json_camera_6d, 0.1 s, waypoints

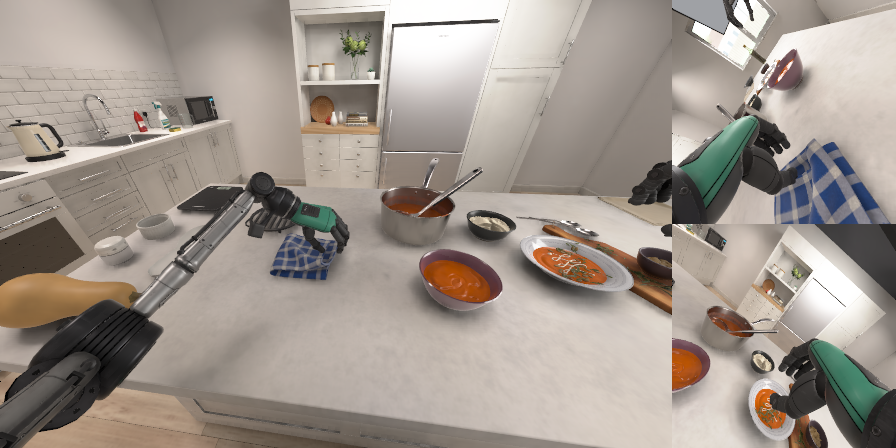R 441 -17 304, -1 54 84, -4 -84 54, 35, tips 15 22 125, 21 72 126, 4 73 125, -12 73 122, -28 74 109. L -15 61 567, 25 70 67, -96 10 25, 30, tips 15 -24 124, 21 -69 126, 4 -69 126, -12 -70 122, -28 -71 109. Camera 404, -2 -85 -53
{"right": {"position": [0.441, -0.017, 0.304], "rotation": [-0.999, 0.028, -0.035, -0.043, -0.839, 0.542], "gripper": 0.035, "thumb": [0.015, 0.022, 0.125], "index": [0.021, 0.072, 0.126], "middle": [0.004, 0.073, 0.125], "ring": [-0.012, 0.073, 0.122], "little": [-0.028, 0.074, 0.109]}, "left": {"position": [-0.015, 0.061, 0.567], "rotation": [-0.108, 0.707, -0.699, -0.962, 0.103, 0.252], "gripper": 0.030, "thumb": [0.015, -0.024, 0.124], "index": [0.021, -0.069, 0.126], "middle": [0.004, -0.069, 0.126], "ring": [-0.012, -0.070, 0.122], "little": [-0.028, -0.071, 0.109]}}

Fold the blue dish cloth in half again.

{"right": {"position": [0.441, -0.017, 0.305], "rotation": [-0.999, 0.030, -0.035, -0.045, -0.835, 0.548], "gripper": 0.035, "thumb": [0.015, 0.022, 0.125], "index": [0.021, 0.072, 0.125], "middle": [0.004, 0.073, 0.125], "ring": [-0.012, 0.073, 0.122], "little": [-0.028, 0.075, 0.109]}, "left": {"position": [-0.004, 0.050, 0.558], "rotation": [-0.108, 0.708, -0.698, -0.964, 0.097, 0.248], "gripper": 0.030, "thumb": [0.015, -0.024, 0.124], "index": [0.021, -0.069, 0.126], "middle": [0.004, -0.069, 0.126], "ring": [-0.013, -0.070, 0.122], "little": [-0.027, -0.071, 0.109]}}
